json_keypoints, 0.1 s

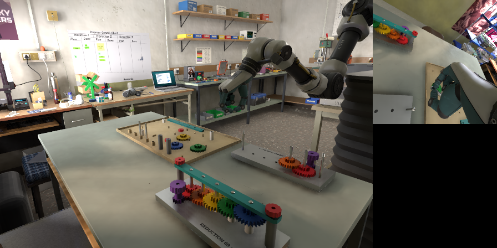R 600 -228 974, 0 0 -100, 97 -23 0, 0, tips 18 36 107, 19 54 108, 7 45 65, -10 42 57, -22 41 52. Base. Camera 1067 313 1160, -46 -84 -30, -87 49 -3
{"arm": {"points": [600.1, -228.3, 1094.1, 590.5, -225.8, 974.1, 609.9, -230.5, 974.1], "thumb": [18.1, 36.1, 106.7], "index": [18.9, 53.8, 107.7], "middle": [6.7, 44.6, 64.8], "ring": [-9.8, 42.2, 57.3], "little": [-21.8, 41.1, 51.9]}, "base": [0.0, 0.0, 0.000]}

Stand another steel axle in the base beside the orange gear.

{"arm": {"points": [599.9, -227.8, 1094.2, 591.3, -224.2, 974.1, 610.8, -228.9, 974.3], "thumb": [18.3, 39.8, 104.9], "index": [19.6, 50.4, 105.6], "middle": [6.7, 44.7, 64.8], "ring": [-10.1, 41.5, 58.0], "little": [-21.4, 41.1, 51.8]}, "base": [0.1, 0.1, 0.000]}
